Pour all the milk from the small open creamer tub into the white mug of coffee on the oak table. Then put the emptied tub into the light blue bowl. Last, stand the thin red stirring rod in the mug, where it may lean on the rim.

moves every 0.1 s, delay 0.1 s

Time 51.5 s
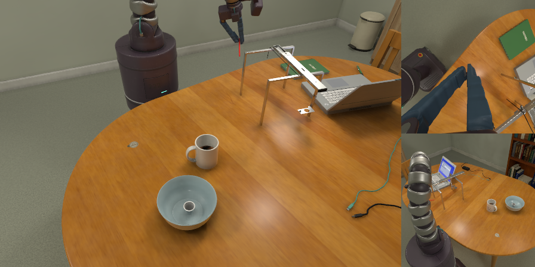C543 R550656578527594522596476485004e492541553

R493459469509511494500
R492466465509511494500
R492475459509511494500
R491486456508511494500
R490493452508511494500
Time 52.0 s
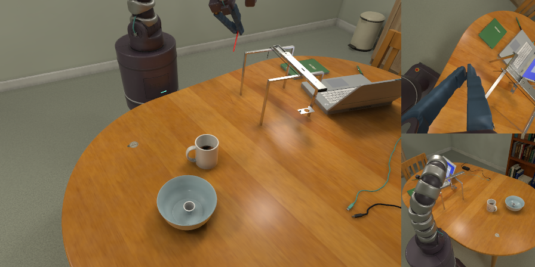C543 R545637556546584529585467459004e460539530

R489496449508511495500
R488497448508511495500
R489498448507512494500
R489497448507512494500
R489497449507511494500
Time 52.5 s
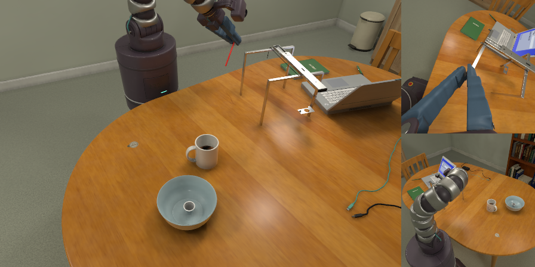C543 R540636530561573531571466439004e443549515

R490498448507511494500e474520479
R490497447507512494500e480513483
R490497448507512495500e485509484
R491497449507512495500e487510484
R491497448507512494500e490508483
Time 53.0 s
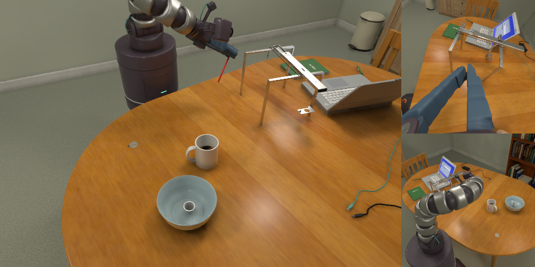C543 R534635501576560527552469420004e428561503

R491498449507511494500e492510483
R491499447507512494500e493511482
R492501449507512494500e495513481
R491504448507512494500e496516481
R491507448507512494500
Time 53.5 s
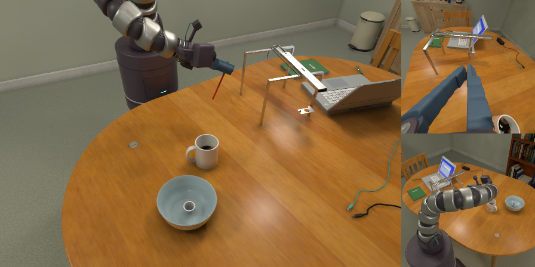C543 R528635472587545518530478407004e423568492

R492510449507512494500
R493512450508513494500
R493512449507513494500e505517477
R493512450507513494500e508514475
R493511453507511494500
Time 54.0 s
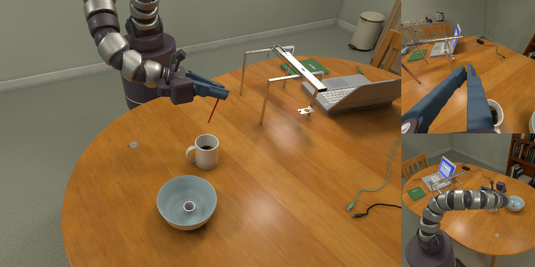C543 R522642443595532504508490401004e423581481

R494509458506510495500
R496508468504509496500e505518489
R498503480502507497500e502510493
R499501489502504499500e502503494
hold
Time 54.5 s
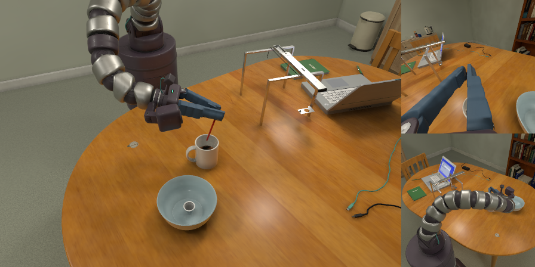C543 R519646424597524493493500400004e426591472

hold
hold
hold
R501499501
hold
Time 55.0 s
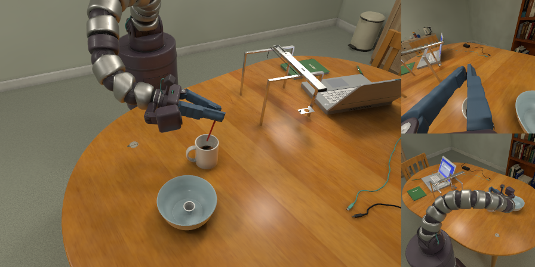C543 R519646424597524493492500400004e426590472

R502499501
hold
hold
hold
R501505502
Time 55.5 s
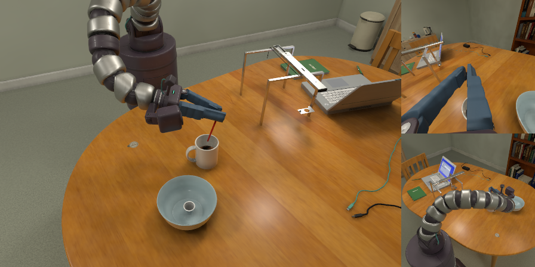C543 R519646424597525493492500400004e426590471

R501513502
R500524502
R500533502499500500500
R500538502e507528490
R500536502e507526490
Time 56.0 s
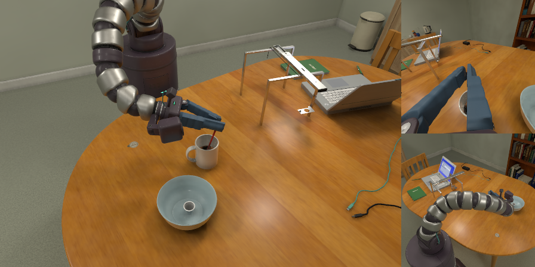C543 R520659424597524493493500400004e428599470

R500527502e507520493
R501519502e506514496
R500511501
R500505501
R500503501
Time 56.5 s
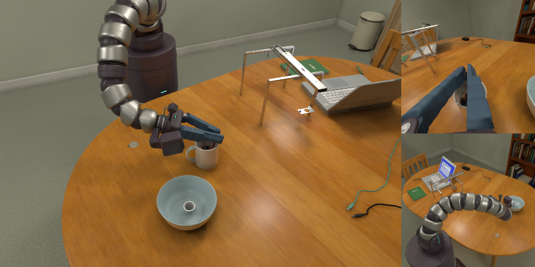C543 R520671424597524493493500400004e431609467

R500503501500500500500
hold
hold
hold
hold
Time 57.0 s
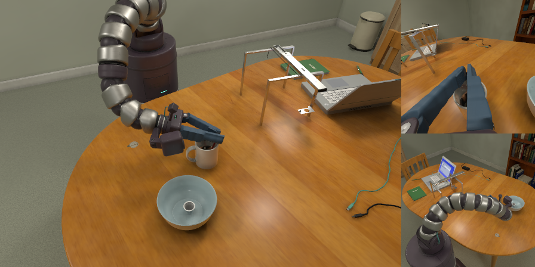C543 R520671424597524493492500400004e431609466

hold
hold
R500499501
hold
hold
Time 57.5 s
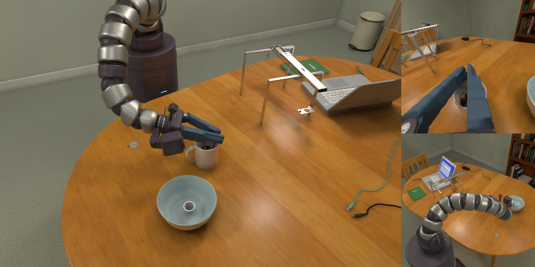C543 R520671424597524493492500400004e431609466

hold
hold
R500498501
hold
hold
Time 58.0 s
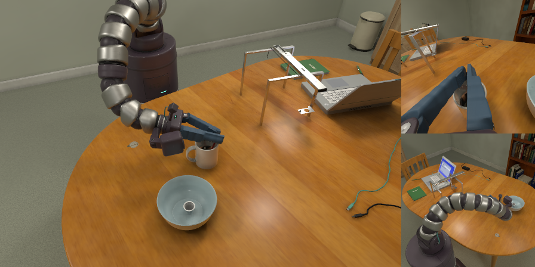C543 R520671424597524493492500400004e431609466

hold
R500499501500500500540
R500499501500500500540
R501498501500500500540
R501498501500500500540
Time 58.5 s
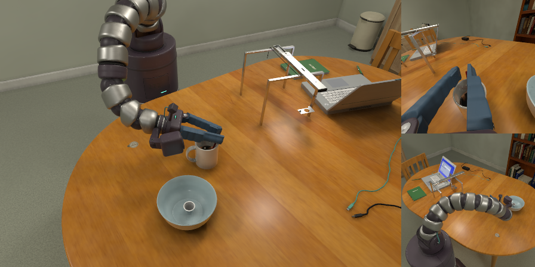C543 R520671424597524493492500400030e431609466

R500498501500500500529
hold
hold
hold
R500500502
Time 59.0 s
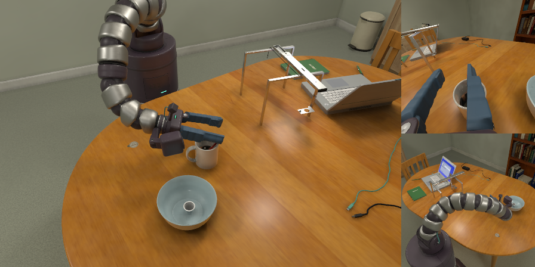C543 R520671424597524493492500400070e431608466

R500502502
R500500501
R499495500
R497488500
R495481499
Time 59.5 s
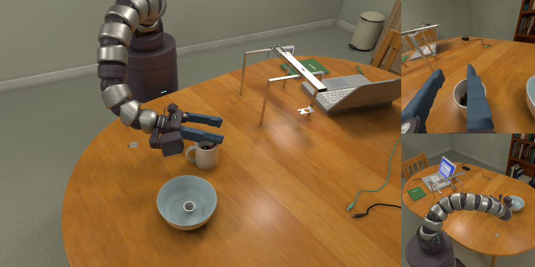C543 R519669424597524493492500400070e430607467

R491476498
R486471495
R480468492
R474468488
R471469487
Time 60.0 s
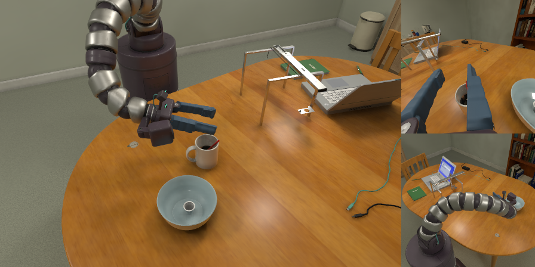C543 R511656420597525492492500400070e425599468

R474472488
R479478490
R487485494
R492490497
R497494499
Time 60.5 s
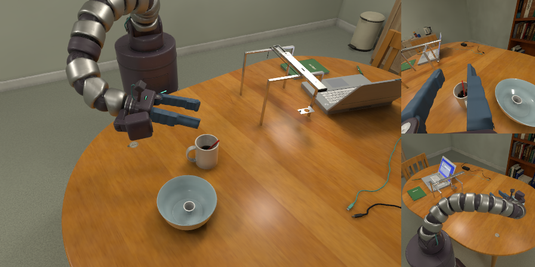C543 R499645415597525493493500400070e418593468

hold
hold
hold
hold
hold
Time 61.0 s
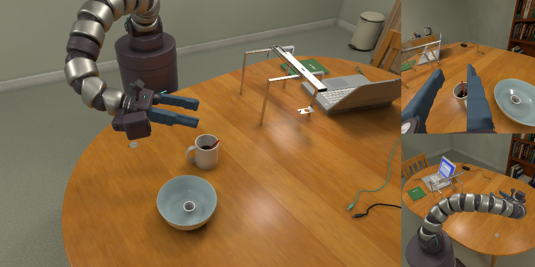C543 R499644414597524493493500400070e417593468

hold
hold
R500499501
hold
hold
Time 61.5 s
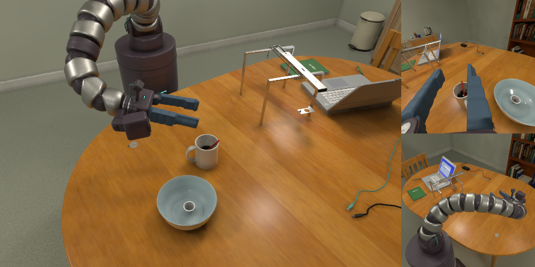C543 R499645414597524493493500400070e417593468

hold
hold
hold
hold
hold
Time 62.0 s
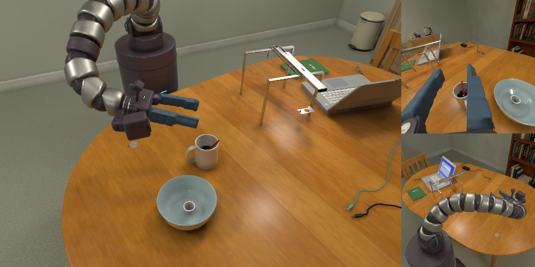C543 R499645414597524493493500400070e417593468

hold
hold
hold
hold
hold
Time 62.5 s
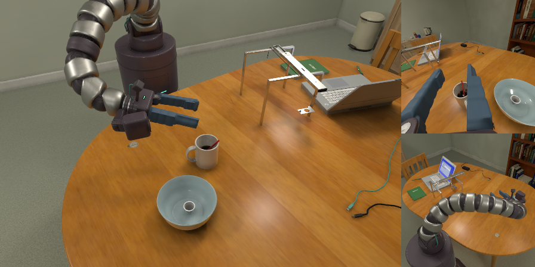C543 R499645414597524493493500400070e417593468

done
